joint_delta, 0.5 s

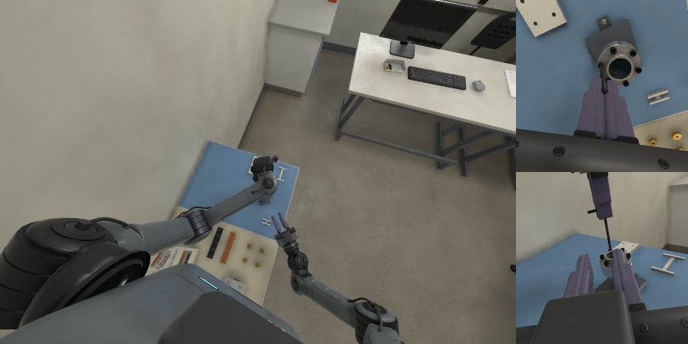R joints 21 25 -118 65 68 18 55, 309 -20 181, 62 79 0, 79 -62 0, 24. L joints 10 -2 -31 82 71 -93 117, 426 118 192, 0 -1 -100, -40 -92 0, 4. Torso joints 727. Base. Camera 207 25 1012, 29 16 -94, 47 -88 0

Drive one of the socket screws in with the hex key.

L495486517489492519495496 B500500500
